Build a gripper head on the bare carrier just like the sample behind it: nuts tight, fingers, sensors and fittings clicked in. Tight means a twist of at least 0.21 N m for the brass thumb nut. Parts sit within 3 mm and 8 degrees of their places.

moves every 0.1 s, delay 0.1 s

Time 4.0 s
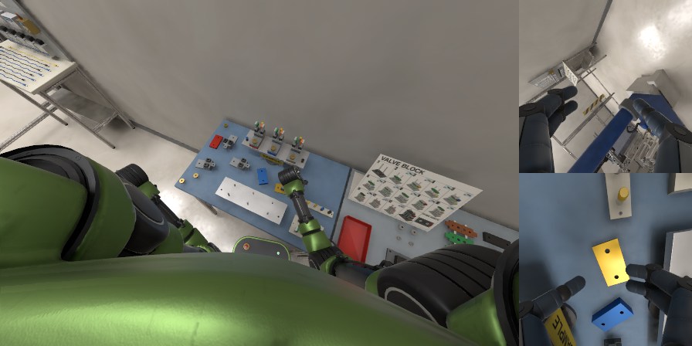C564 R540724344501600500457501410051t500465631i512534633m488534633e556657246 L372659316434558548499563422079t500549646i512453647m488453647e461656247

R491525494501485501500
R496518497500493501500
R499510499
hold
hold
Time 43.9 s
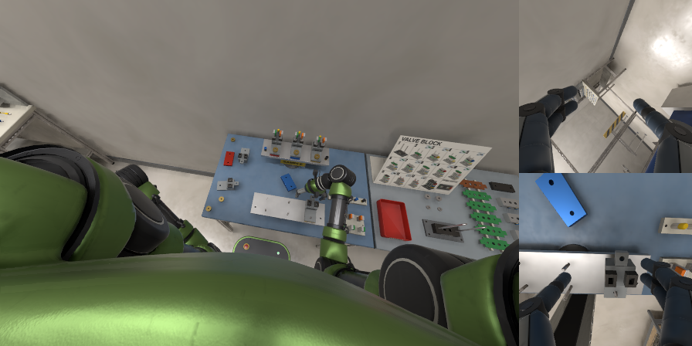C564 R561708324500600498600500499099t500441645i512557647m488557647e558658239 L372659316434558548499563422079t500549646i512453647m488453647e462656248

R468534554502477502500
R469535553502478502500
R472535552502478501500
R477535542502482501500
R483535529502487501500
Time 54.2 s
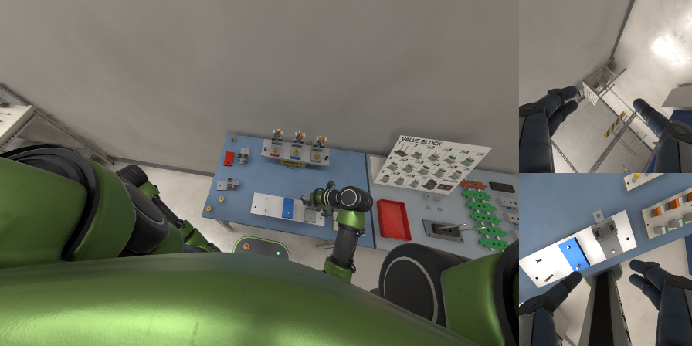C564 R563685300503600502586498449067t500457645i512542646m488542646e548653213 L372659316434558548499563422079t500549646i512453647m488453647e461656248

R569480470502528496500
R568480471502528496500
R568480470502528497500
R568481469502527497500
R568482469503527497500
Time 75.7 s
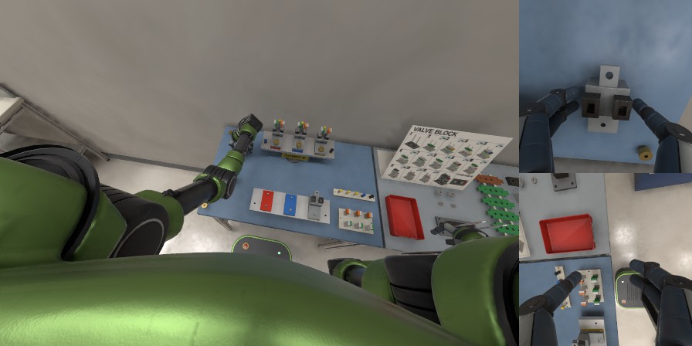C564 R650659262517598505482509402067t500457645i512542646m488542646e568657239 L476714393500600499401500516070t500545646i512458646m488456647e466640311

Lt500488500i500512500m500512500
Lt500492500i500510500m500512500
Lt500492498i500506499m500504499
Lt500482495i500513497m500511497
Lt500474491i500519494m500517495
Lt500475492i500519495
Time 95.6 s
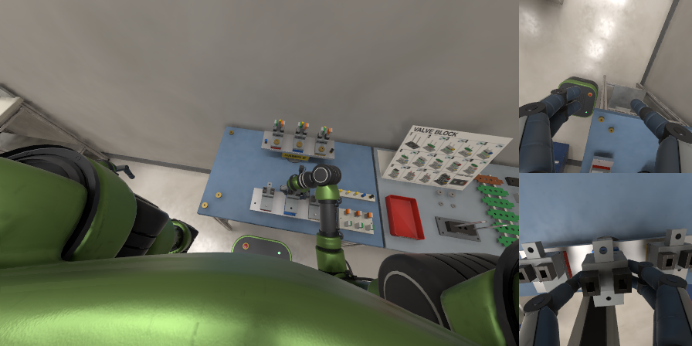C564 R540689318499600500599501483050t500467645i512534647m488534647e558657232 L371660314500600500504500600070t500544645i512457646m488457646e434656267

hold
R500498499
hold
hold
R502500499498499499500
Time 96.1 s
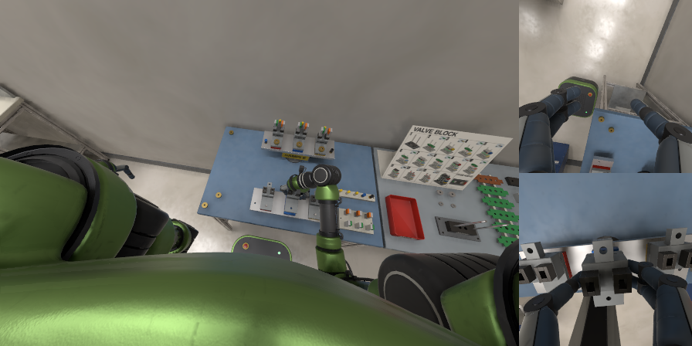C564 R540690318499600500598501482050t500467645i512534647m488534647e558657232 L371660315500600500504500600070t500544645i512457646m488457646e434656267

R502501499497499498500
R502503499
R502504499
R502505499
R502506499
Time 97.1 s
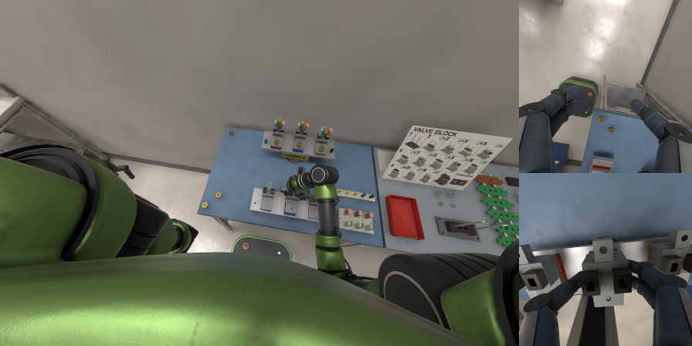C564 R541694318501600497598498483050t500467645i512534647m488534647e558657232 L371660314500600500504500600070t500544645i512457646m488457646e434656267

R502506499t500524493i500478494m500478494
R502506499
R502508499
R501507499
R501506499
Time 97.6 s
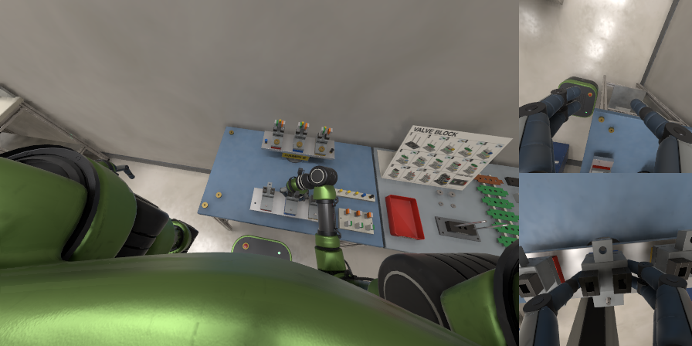C564 R541697318501600497598499483050t500467645i512534647m488534646e559657232 L371661315500600500504500600070t500544645i512457646m488457646e434656267

R501507499
R501499499500500500500
hold
hold
hold
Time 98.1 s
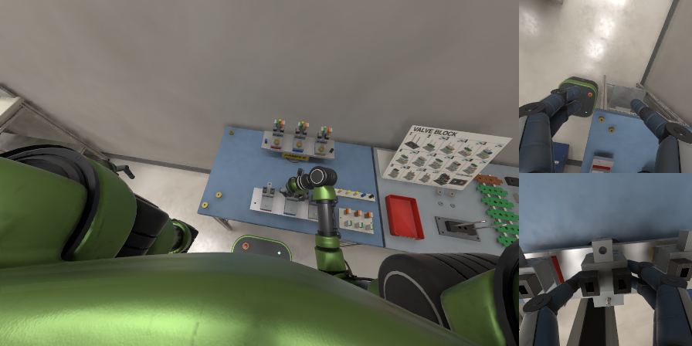C564 R541697318501600498598499483050t500467645i512534646m488533646e558657232 L371661315500600500504500600070t500544645i512457646m488457646e434656268

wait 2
Rt500523494i500480495m500480495
R501500499t500511498i500490498m500490498
Rt500499500i500500501m500500501
Rt500498500i500502500m500502500
Rt500498500i500503500m500503500
Rt500497500i500504500m500504500
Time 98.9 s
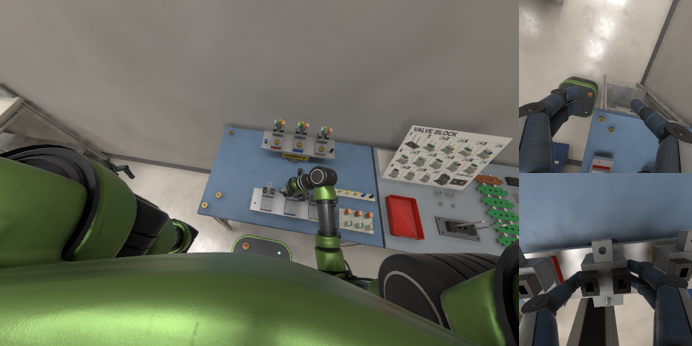C564 R541697318501600497598499483054t500464645i512535647m488535647e558657232 L371660315500600500504500600070t500544645i512457646m488457646e434656267

Rt500492500i500507500m500507500
R501500499
hold
Rt500498501
hold
hold
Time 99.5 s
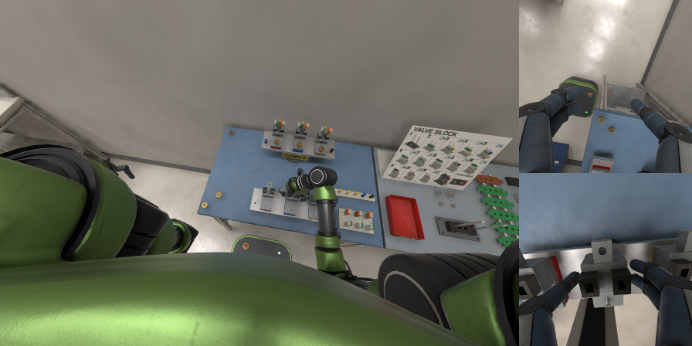C564 R541698318501600497598499483069t500456646i512542647m488542647e558657232 L371660315500600500504500600070t500544645i512457646m488457646e434656267

R501499499
R502482499
R503456499
R509437496500503499500
R519431492500507499500
R534444482500513499500
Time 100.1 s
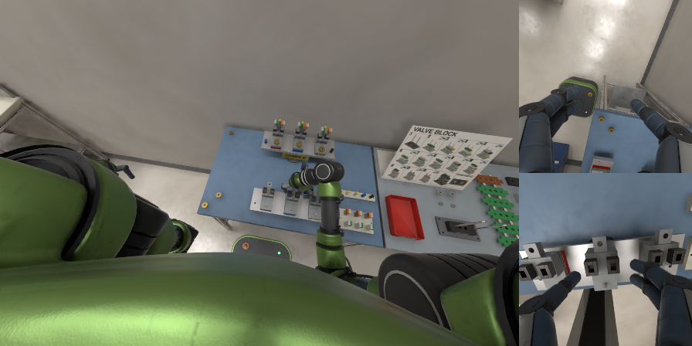C564 R543683318501600498598498481069t500456646i512542647m488542647e558658234 L371660315500600500504500600070t500544645i512457646m488457646e434656267

R551461473501520499500
R563478465502526499500
R569487463502530499500
R572491467502532499500
R574492474503532498500
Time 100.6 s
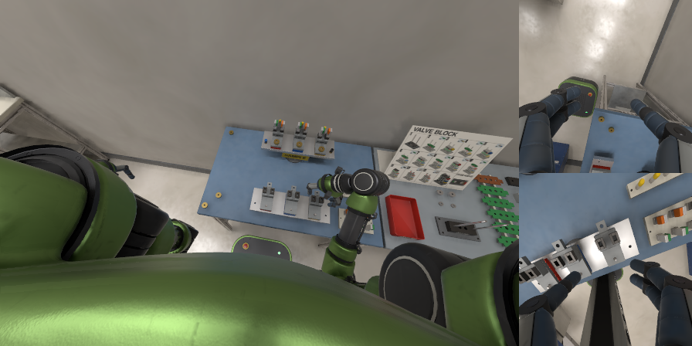C564 R566669306501600500586499449069t500456646i512542647m488542647e555657229 L371660314500600500504500600070t500544645i512457646m488457646e434656268

R575492477503532498500
R574493475503531497500
R573492470503531497500
R571492464502530496500
R568492458502530495500
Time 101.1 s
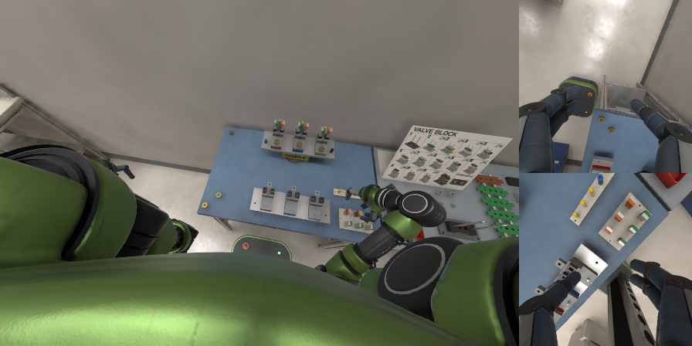C564 R597665295504600504554502416069t500456646i512542647m488542647e550657231 L371660314500600500504500600070t500544645i512457646m488457646e434656267

R565493454502529495500
R564492453502527495500
R565492454502524495500
R568493456502522495500
R570495459502521495500
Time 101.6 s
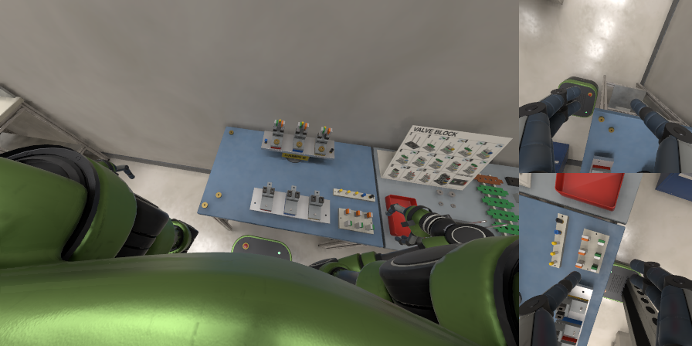C564 R626661277511599505517503401069t500456646i512542647m488542647e554658238 L371660315500600500504500600070t500544645i512457646m488457646e434656268

R565496464502519496500
R555496470502518497500
R539496478502514498500
R524497486501510499500
R512498492
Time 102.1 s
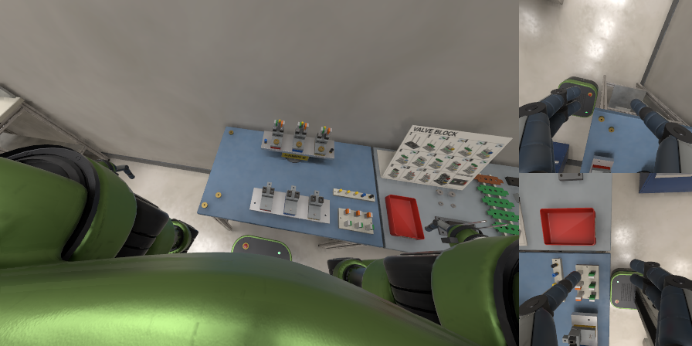C564 R649660264517598505491507401069t500456646i512542647m488542647e568657240 L371660315500600500504500600070t500544645i512457646m488457646e433656268

hold
hold
R500500499
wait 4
R499500499
hold
hold
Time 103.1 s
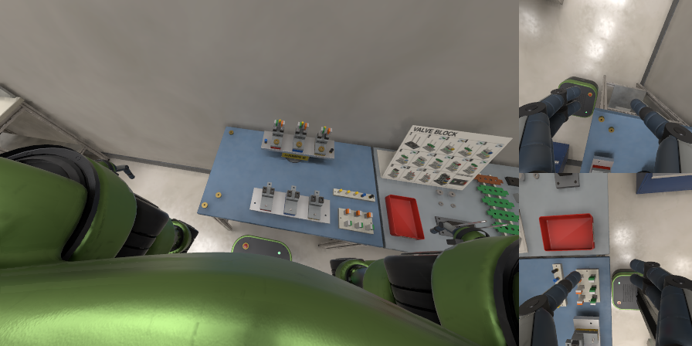C564 R651659262517598505488507401069t500456646i512542647m488542647e571657240 L371660315500600500504500600070t500544645i512457646m488457646e433656268

hold
B501500500
R500500500 B510502500
B523505500
B533508500
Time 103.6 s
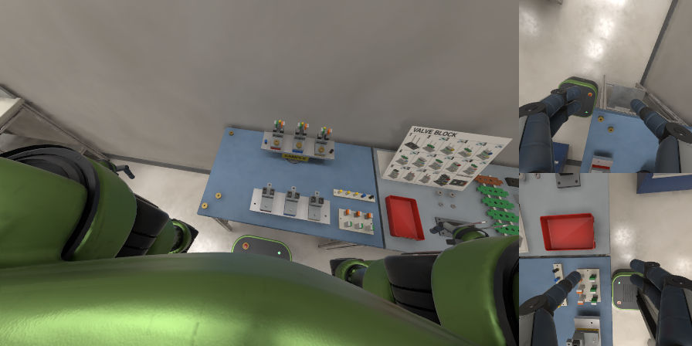C563 R651659264517598505488507401069t500456646i512542647m488542647e570657241 L371660316500600501504499600070t500544645i512457646m488457646e433656269

B533508500
B524506500
R499499498
hold
hold
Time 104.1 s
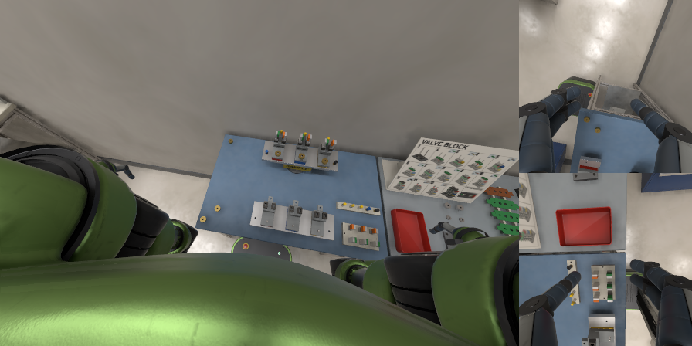C564 R651659260517598504488506401069t500456646i512542647m488542647e571657235 L371661312500600499504501600070t500544645i512457646m488457646e434656263

hold
R501501504500500500500
hold
hold
hold
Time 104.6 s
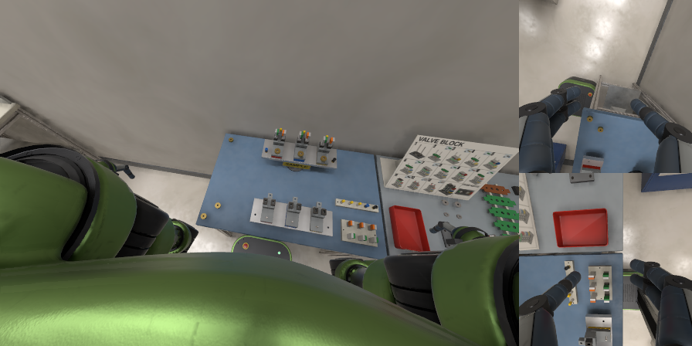C564 R651659263517598505488507401069t500456646i512542647m488542647e570657240 L371660315500600500504500600070t500544645i512457646m488457646e433656267

hold
hold
hold
hold
L517510520500502500500t500498500i500502500m500502500
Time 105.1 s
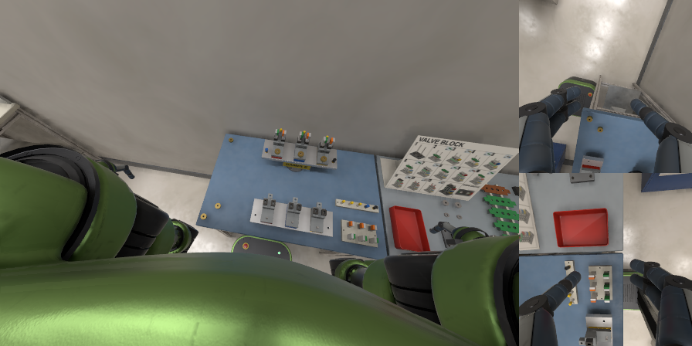C564 R651659263517598505488507401069t500456646i512542647m488542647e570657241 L371660315500600500504500600070t500544645i512457646m488457646e433656268

L534520540500503500500t500494500i500505500m500505500
R500500499 L546526553500505500500
L548527555500505500500t500495500i500505500m500505500
L547526553501505500500t500495500i500505500m500505500
L547526551501505500500t500495500i500505500m500505500
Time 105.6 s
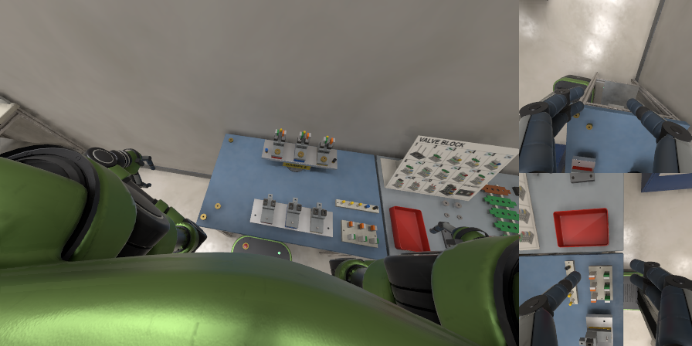C564 R651659262517598505488507401069t500456646i512542647m488542647e570657240 L386669332500600499509501600059t500538645i512463647m488463646e440657267

L547526550501505500500t500495500m500504500
L547526551501505500500t500498500
L549526553501505500500t500495500i500504500m500504500
L550526555501505499500t500500501i500501500m500501500
L550525556501505499500
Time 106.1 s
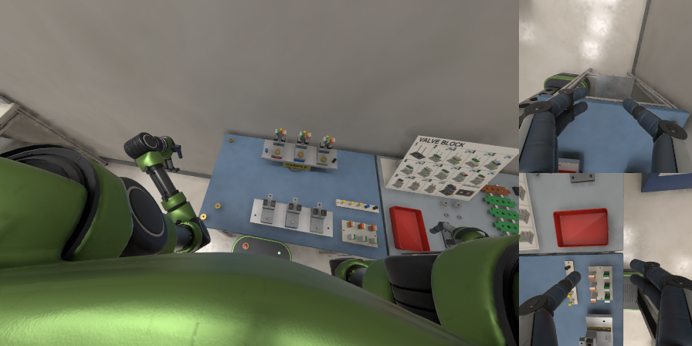C564 R651659262517598505488507401069t500456646i512542647m488542647e570657240 L406681355499600499517501599047t500532645i512468647m488468647e444657269

L548525558502505500500t500502500i500499500m500499500
L547526559502505500500
L547526560501506500500
L548526560501505499500
L549525560501505499500
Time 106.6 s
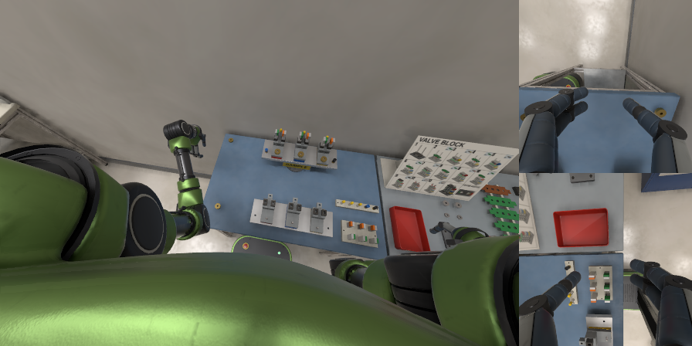C564 R651659262517598505488507401069t500456646i512542647m488542647e570657240 L427692381499600499525501597049t500534645i512467647m488467647e444655281

L548525559501505499500
L548525557502505500500
L548527556502505500500
L547528552502505500500
L537529541501504500500
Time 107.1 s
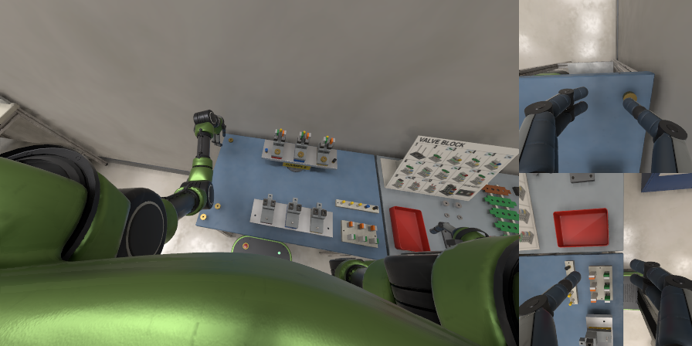C564 R651659262517598505488507401069t500456646i512542647m488542647e570657239 L448704406499600500532500595049t500534645i512467647m488467647e447648301

L524529527
L511523513
L503515504
L500507500
hold
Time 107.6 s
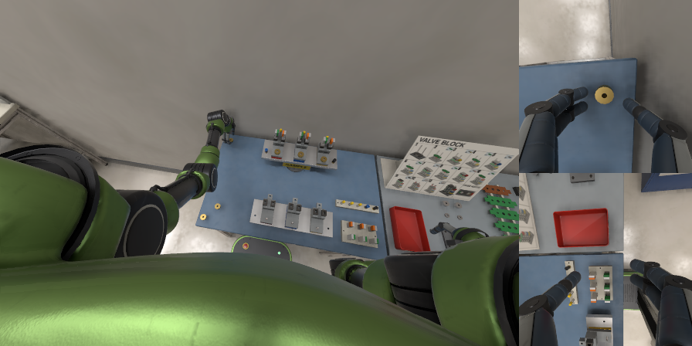C564 R651659262517598505488507401069t500456646i512542647m488542647e570657239 L456714415499600500534500594049t500534645i512467647m488467647e450640315

hold
hold
hold
hold
L498500500
hold
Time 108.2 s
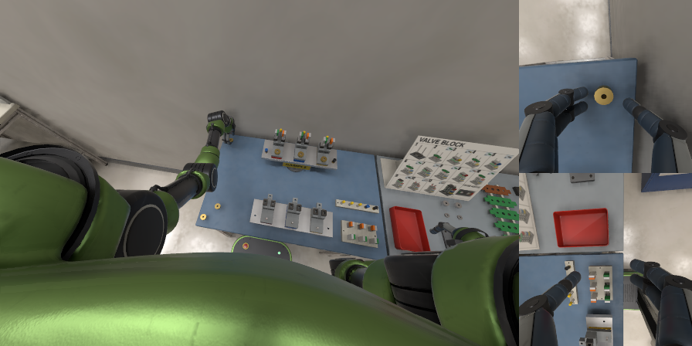C564 R651659262517598505488507401069t500456646i512542647m488542647e570657239 L456715416499600500534500594049t500534645i512467647m488467647e450640315

hold
L499499499
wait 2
L498505498500501499500
L497509498
L497509498
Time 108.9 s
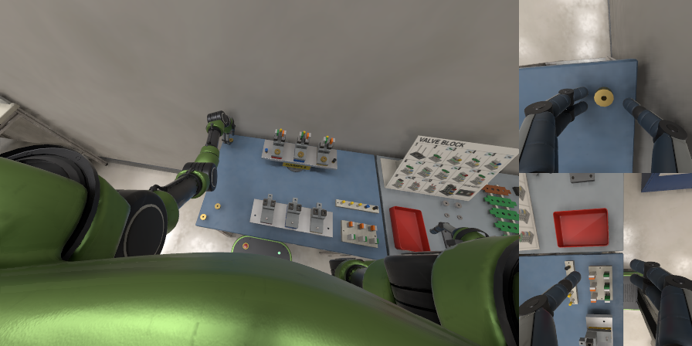C564 R651659262517598505488507401069t500456646i512542647m488542647e570657239 L456716416500600500535500594049t500534645i512467647m488467647e450639315

L498505498501500500500
hold
hold
L500499499
hold
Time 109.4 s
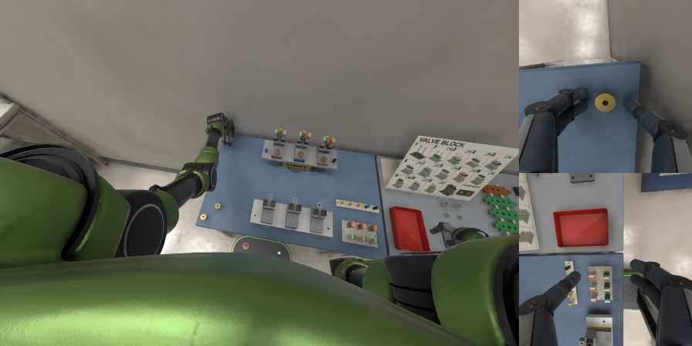C564 R651659262517598505488507401069t500456646i512542647m488542647e570657239 L455718415500600501535499594049t500534645i512467647m488467647e450639315

hold
L500500500t500492500i500508500m500508500
L501501501t500488500i500512500m500512500
Lt500488500i500512500m500512500
L500501499t500488500i500512500m500512500
Lt500496500i500502500m500502500
Lt500497499i500502499m500503499
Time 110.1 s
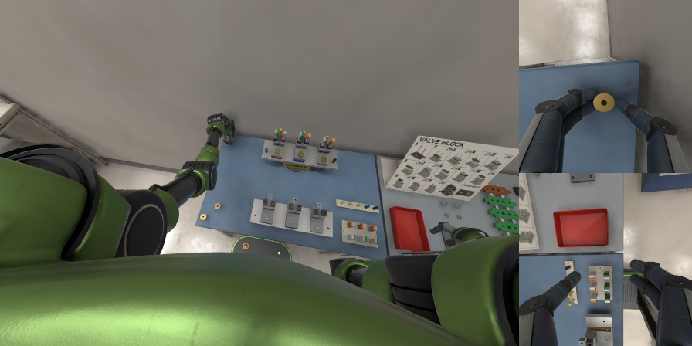C564 R651659262517598505488507401069t500456646i512542647m488542647e570657239 L456719416500600501535499594024t500521645i512480647m488479647e450639316

Lt500493497i500505498m500506498
Lt500489495i500509497m500510496
hold
Lt500489496i500509497m500511496
Lm500511497
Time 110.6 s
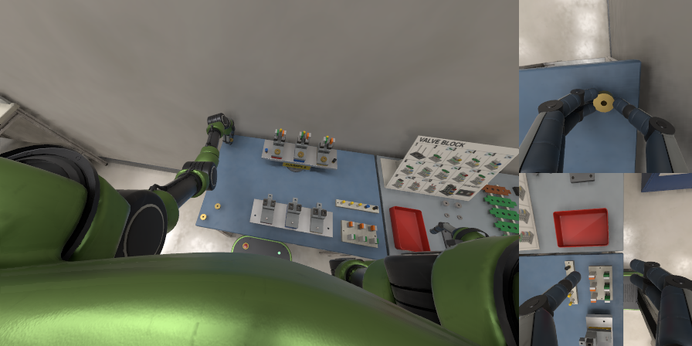C564 R651659262517598505488507401069t500456646i512542647m488542647e570657239 L456719416500600501535499594020t500518644i512482646m488480646e450639316

hold
L501486495500501500500
L503462488500503500500t500494499i500506499m500508498
L510450471500506500500
L518454450500511500500t500492498i500506498
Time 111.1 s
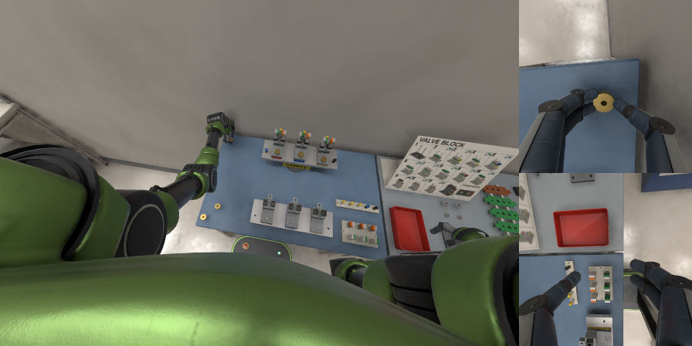C564 R651659262517598505488507401069t500456646i512542647m488542647e570657239 L456714414500600501536499593020t500519644i512482646m488481647e450641313

L525468432499515500500t500490496m500509497
L530478424499517500500t500489496i500507497m500510497
L532484423499518500500t500488496
L533486424499518499500t500489496i500508497
L532487424499518500500m500511496
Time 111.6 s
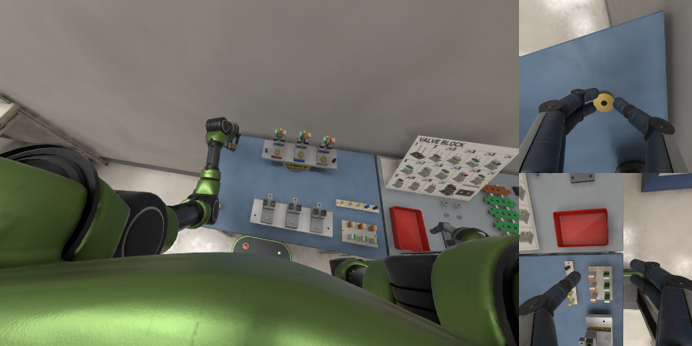C564 R651659262517598505488507401069t500456646i512542647m488542647e570657240 L467700389500600502554499584020t500519645i512482646m488481647e451653288

L531487424499518500500
L530487424499518500500
L531487424499518499500
L532486424499518499500
L533486424499518499500
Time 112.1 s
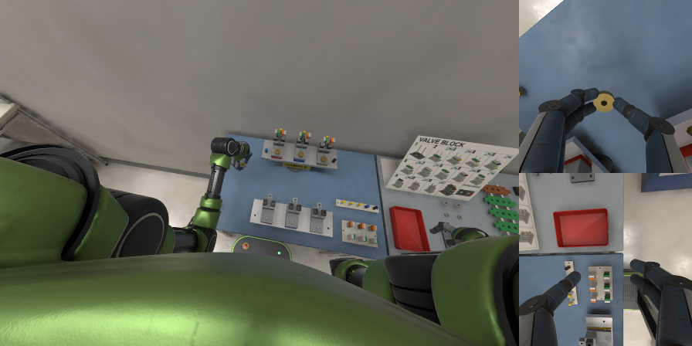C564 R651659262517598505488507401069t500456646i512542647m488542647e570657240 L481694357500600502575499567020t500519645i512482646m488481646e450658262

L533485425499518500500
L532485425499518500500
L530485425499518500500
L528486424499518499500
L529489423499518499500
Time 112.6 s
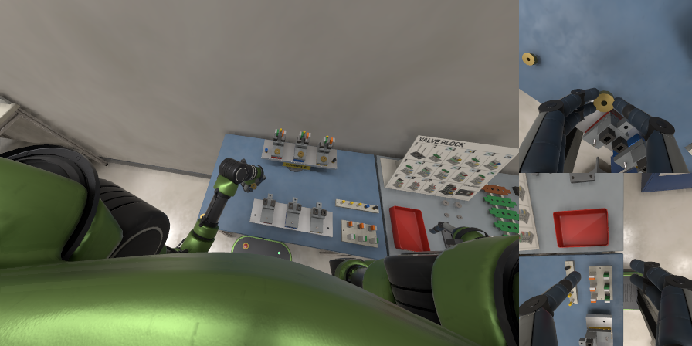C564 R651659263517598505488507401069t500456646i512542647m488542647e570657240 L495688325500600502589499545020t500519645i512483646m488481646e440656244

L531493421499518499500
L528504432499516499500
L519518454499511499500
L509526476
L503523491
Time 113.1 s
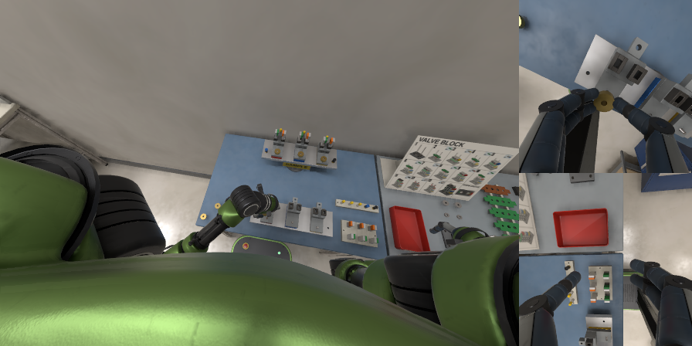C564 R651659263517598505488507401069t500456646i512542647m488542647e570657240 L507687296501600502598499522020t500519645i512483646m488481646e423652241

L501516497499501500500
L500510500
L499506500
L499503500500500499500
hold
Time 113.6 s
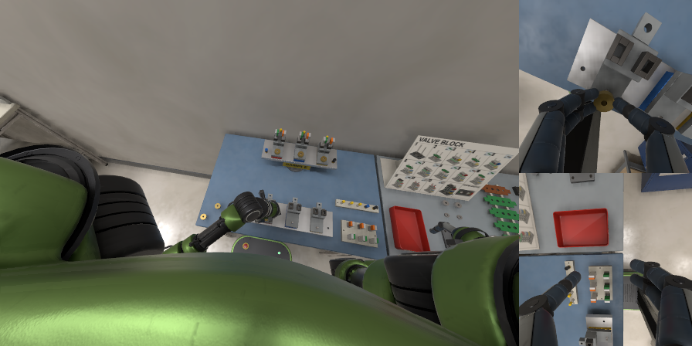C564 R651659263517598505488507401069t500456646i512542647m488542647e570657240 L508694294500600501598499520020t500519645i512483646m488481646e421652241

hold
hold
hold
L501500500
L503500500499500500500
L503501500
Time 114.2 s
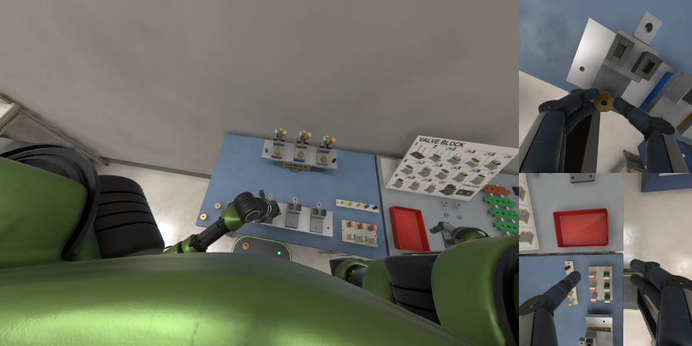C564 R651659263517598505488507401069t500456646i512542647m488542647e570657240 L509695294501600500598499520020t500519645i512483646m488481646e421651241

L501502500
L500504500
L499505500500501500500
L499505500500507500500
L500505500500514500500
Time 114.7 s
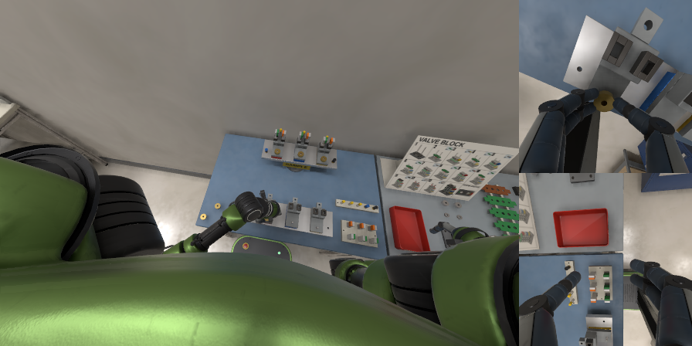C564 R651659263517598505488507401069t500456646i512542647m488542647e570657240 L509696294501600500598499519020t500519645i512483646m488481646e422652241

L500505500500519500500
L500504500500521500500
L499502499500521500500
L499501499500520499500
L500501499500514499500
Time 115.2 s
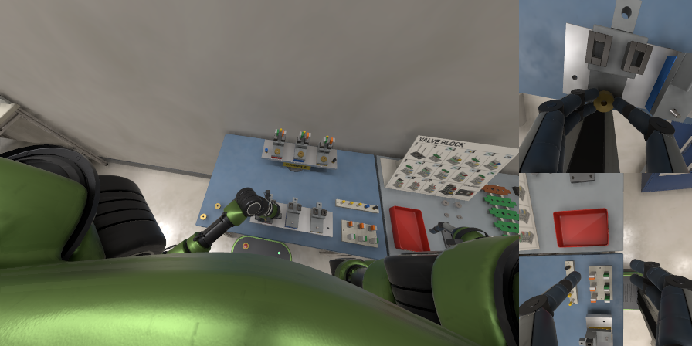C564 R651659263517598505488507401069t500456646i512542647m488542647e570657240 L510698294501600500600499491020t500519645i512483646m488481646e426653241

hold
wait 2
L500501500500500500500
hold
L499500500t500495498i500504499m500506498
L499499500501500500500t500501500i500500501m500501500
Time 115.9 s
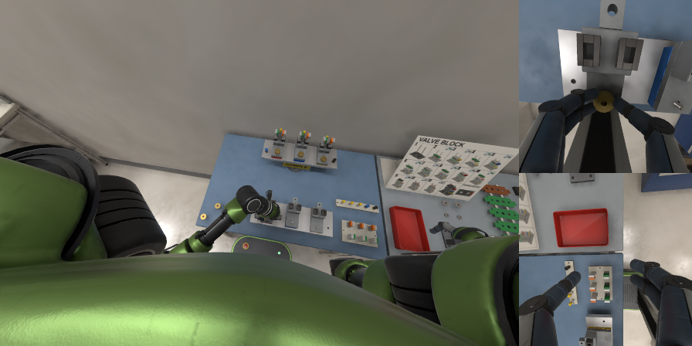C564 R651659263517598505488507401069t500456646i512542647m488542647e570657240 L510698295501600499598499482020t500518644i512482646m488481646e427653242

L497499493t500501500i500498500m500499500
L495499481t500502500i500497500m500497500
L500499475t500503500i500496500m500496500
L511500479t500505500i500496499m500495500
L517501494t500505500i500496499m500496500
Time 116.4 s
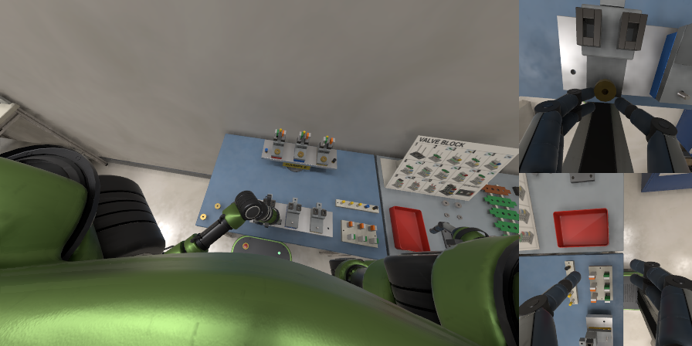C564 R651659262517598505488507401069t500456646i512542647m488542647e570657240 L509698289501600500598499482028t500522645i512477647m488477646e423652240

L515501513t500504500i500497499m500497500
L510501527
L508501535
L501500531t500501501i500513499
L492499523i500511499
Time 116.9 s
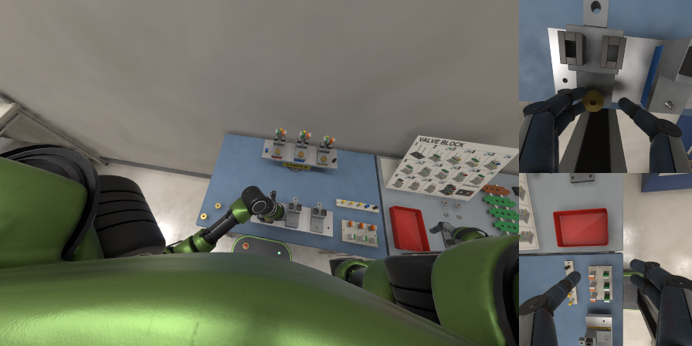C564 R651659263517598505488507401069t500456646i512542647m488542647e570657240 L514698296500600500598500482043t500527645i512469646m488464647e429654245

L484499500i500504500m500511498
L482500470i500500501m500510499
L492499458m500503500
L507498465
L516498488m500498500
